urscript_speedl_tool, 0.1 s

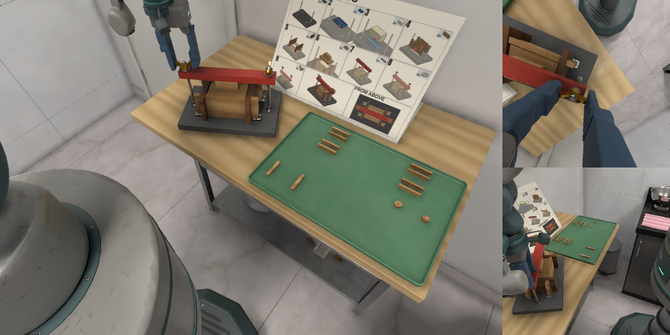R -214 448 676, 0 100 -1, -100 0 7, 42. Camera 1412, -4 80 60, 100 5 0

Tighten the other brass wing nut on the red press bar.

speedl(in_tool([-0.023, -0.001, 0.000, 0.00, 0.00, 0.99]), a=5)
rq_move(154)
